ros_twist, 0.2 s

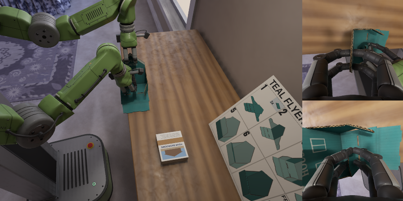R 455 83 789, 30 25 -92, -19 -93 -32, 0, tips 19 -4 146, 18 7 146, -18 8 146, -18 -10 148. L 476 162 862, -1 -16 -99, -14 -98 16, 0, tips 20 5 128, 18 -9 129, -18 -9 129, -18 6 127. Base. Camera 369 -500 1406, 19 60 -78, 96 -28 1

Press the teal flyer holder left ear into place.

right_twist: {linear: {x: -0.005, y: 0.030, z: -0.001}, angular: {x: -0.04, y: -0.13, z: 0.43}}
right_gripper: {position: 0.000}
right_thumb: {thumb_x: 0.000, thumb_y: 0.000, thumb_z: 0.000}
right_index: {index_x: 0.000, index_y: 0.000, index_z: 0.000}
right_middle: {middle_x: 0.000, middle_y: 0.000, middle_z: 0.000}
right_ring: {ring_x: 0.000, ring_y: 0.000, ring_z: 0.000}
left_twist: {linear: {x: 0.000, y: 0.000, z: 0.000}, angular: {x: 0.00, y: 0.00, z: 0.00}}
left_gripper: {position: 0.000}
left_thumb: {thumb_x: 0.000, thumb_y: 0.000, thumb_z: 0.000}
left_index: {index_x: 0.000, index_y: 0.000, index_z: 0.000}
left_middle: {middle_x: 0.000, middle_y: 0.000, middle_z: 0.000}
left_ring: {ring_x: 0.000, ring_y: 0.000, ring_z: 0.000}
cmd_vel: {linear: {x: 0.000, y: 0.000}, angular: {z: 0.00}}
